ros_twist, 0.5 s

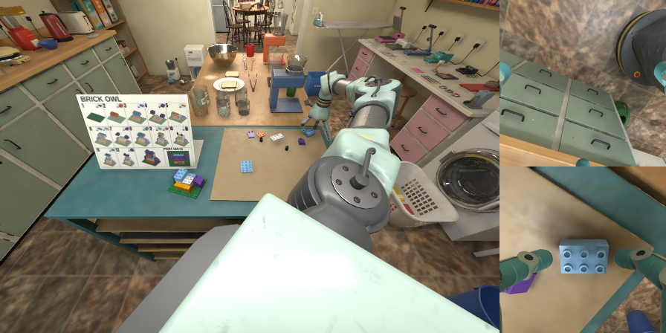R 208 -798 901, 0 0 -100, -81 -58 0, 115, tips 0 -41 146, 37 22 147, -98 57 126. L 359 427 1096, 0 0 -100, 0 -100 0, 142, tips 0 82 147, 71 -41 147, -71 -41 147. Base. Head -54 50. Camera 69 -64 1435, 38 -52 -77, -81 -59 0

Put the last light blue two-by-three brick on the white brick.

right_twist: {linear: {x: 0.000, y: 0.000, z: -0.012}, angular: {x: 0.00, y: 0.00, z: -0.02}}
right_gripper: {position: 0.116}
right_thumb: {thumb_x: 0.000, thumb_y: 0.000, thumb_z: 0.000}
right_index: {index_x: 0.000, index_y: 0.000, index_z: 0.000}
right_middle: {middle_x: 0.000, middle_y: 0.000, middle_z: 0.000}
left_twist: {linear: {x: 0.000, y: 0.000, z: 0.000}, angular: {x: 0.00, y: 0.00, z: 0.00}}
left_gripper: {position: 0.142}
left_thumb: {thumb_x: 0.000, thumb_y: 0.000, thumb_z: 0.000}
left_index: {index_x: 0.000, index_y: 0.000, index_z: 0.000}
left_middle: {middle_x: 0.000, middle_y: 0.000, middle_z: 0.000}
cmd_vel: {linear: {x: 0.000, y: 0.000}, angular: {z: 0.000}}
head: {pan: 0.00, tilt: 0.00}
